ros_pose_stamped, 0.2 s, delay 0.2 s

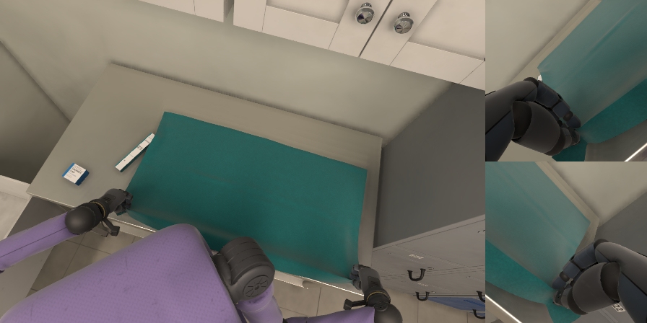R -146 -578 76, -3 -3 -100, 72 -70 0, 0, tips 17 33 106, 26 46 107, 7 46 107. L 412 -32 78, 1 0 -100, -67 74 -1, 0, tips 17 -31 106, 26 -44 107, 7 -44 107. Camera 20 -188 1034, 34 -26 -91, -48 -87 7
right_pose: {position: {x: -0.1462, y: -0.5785, z: 0.0762}, orientation: {x: 0.921, y: 0.390, z: -0.018, w: 0.008}}
right_gripper: {position: 0.0000}
right_thumb: {thumb_x: 0.0166, thumb_y: 0.0327, thumb_z: 0.1063}
right_index: {index_x: 0.0263, index_y: 0.0458, index_z: 0.1070}
right_middle: {middle_x: 0.0072, middle_y: 0.0458, middle_z: 0.1070}
left_pose: {position: {x: 0.4121, y: -0.0320, z: 0.0778}, orientation: {x: -0.360, y: 0.933, z: -0.004, w: 0.005}}
left_gripper: {position: 0.0000}
left_thumb: {thumb_x: 0.0169, thumb_y: -0.0313, thumb_z: 0.1062}
left_index: {index_x: 0.0263, index_y: -0.0437, index_z: 0.1066}
left_middle: {middle_x: 0.0072, middle_y: -0.0438, middle_z: 0.1066}

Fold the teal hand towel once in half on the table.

right_pose: {position: {x: -0.1538, y: -0.5802, z: 0.1480}, orientation: {x: 0.918, y: 0.388, z: -0.069, w: 0.030}}
right_thumb: {thumb_x: 0.0213, thumb_y: 0.0668, thumb_z: 0.0878}
right_index: {index_x: 0.0263, index_y: 0.0242, index_z: 0.0933}
right_middle: {middle_x: 0.0072, middle_y: 0.0332, middle_z: 0.1003}
left_pose: {position: {x: 0.3915, y: -0.0235, z: 0.1495}, orientation: {x: -0.370, y: 0.929, z: -0.001, w: 0.004}}
left_thumb: {thumb_x: 0.0211, thumb_y: -0.0651, thumb_z: 0.0882}
left_index: {index_x: 0.0263, index_y: -0.0230, index_z: 0.0926}
left_middle: {middle_x: 0.0072, middle_y: -0.0315, middle_z: 0.0996}
